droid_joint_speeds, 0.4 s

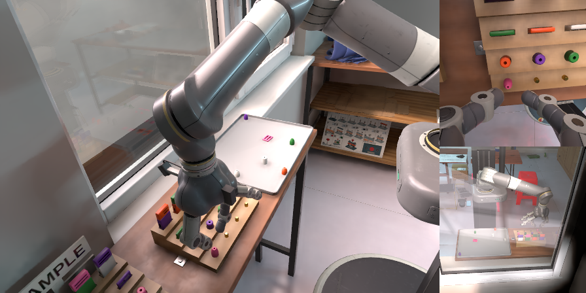R joints 6 58 73 96 149 -90 28, 490 363 79, -1 -5 -100, -19 -98 5, 23, tips 0 -24 176, 30 125 157, 0 22 178, -30 124 157. Torso joints 731. Camera 271 692 552, 40 -72 -56, -90 -44 -8

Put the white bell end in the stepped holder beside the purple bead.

[0.45, -0.20, 0.06, 0.35, 0.06, 0.16, 0.20, 0.85, 0.000, 0.000, 0.000, 0.000, 0.000, 0.000, 0.000, 0.000, 0.000, 0.000, 0.000, 0.000, 0.002]
